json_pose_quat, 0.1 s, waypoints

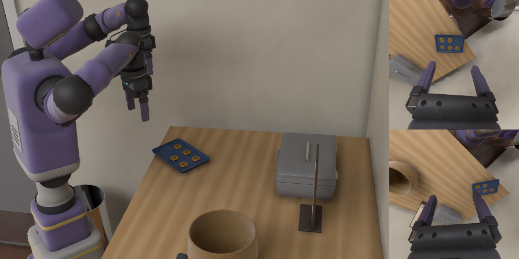R 198 -262 329, 0 0 -100, 0 100 0, 68. L 325 -50 344, 0 0 -100, 0 100 0, 68. Camera -287 -1362 950, 44 75 -50, 84 -54 -6
{"right": {"position": [0.198, -0.262, 0.329], "rotation": [0.001, 0.000, -1.000, -0.001], "gripper": 0.068}, "left": {"position": [0.325, -0.050, 0.344], "rotation": [0.000, 0.000, -1.000, -0.001], "gripper": 0.068}}

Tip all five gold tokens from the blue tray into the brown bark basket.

{"right": {"position": [0.198, -0.262, 0.309], "rotation": [0.001, 0.000, -1.000, 0.000]}, "left": {"position": [0.325, -0.051, 0.325]}}
